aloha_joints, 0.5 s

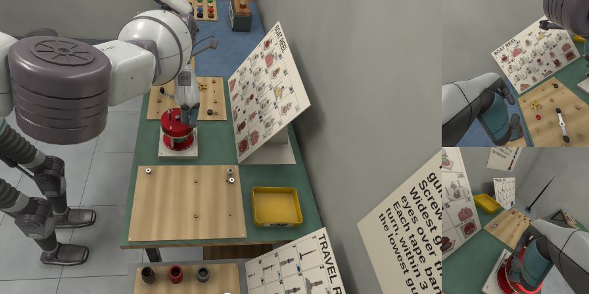R joints 87 14 -103 86 68 -109 162, 642 -7 107, 0 0 -100, 6 -100 0, 2, tips 24 41 133, 27 73 135, 8 54 85. L joints 60 68 -65 121 42 -65 58, 606 304 189, 0 0 -100, -100 0 0, 13, tips 24 -35 134, 26 -81 135, 9 -54 93. Torso joints 559. Base. Camera 643 -603 728, 11 62 -78, 99 -7 8
[1.040, 1.188, -1.130, 2.111, 0.726, -1.126, 1.010, 0.11, 0.024, -0.035, 0.134, 0.026, -0.081, 0.135, 0.009, -0.054, 0.093, 1.522, 0.242, -1.801, 1.506, 1.183, -1.897, 2.828, 0.02, 0.024, 0.041, 0.133, 0.027, 0.073, 0.135, 0.008, 0.054, 0.085, 0.559, 0.000, 0.000, 0.000]

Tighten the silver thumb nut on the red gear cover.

[1.040, 1.188, -1.130, 2.112, 0.726, -1.126, 1.010, 0.11, 0.024, -0.034, 0.133, 0.026, -0.082, 0.135, 0.009, -0.054, 0.092, 1.522, 0.243, -1.801, 1.507, 1.183, -1.896, 2.825, 0.07, 0.025, 0.038, 0.132, 0.027, 0.078, 0.135, 0.008, 0.055, 0.086, 0.559, 0.000, 0.000, 0.000]
